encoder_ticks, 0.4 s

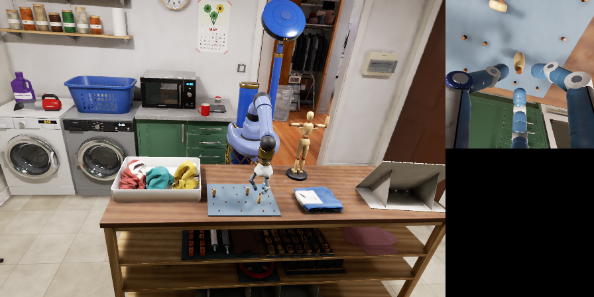R joints 12 53 4 65 -4 62 -81, 646 -101 96, 0 0 -100, 29 96 0, 33, tips 0 -24 146, 21 13 146, -21 12 146. Torso joints 593. Base. Camera 1718 -512 860, -88 17 -44, 15 99 7
2184,2654,2095,2782,2004,2758,1128,33,0,-24,146,21,13,146,-21,12,146,593,0,0,2048

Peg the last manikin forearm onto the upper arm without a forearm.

2183,2656,2094,2786,2004,2750,1129,33,0,-24,146,21,13,146,-22,12,146,593,0,0,2048
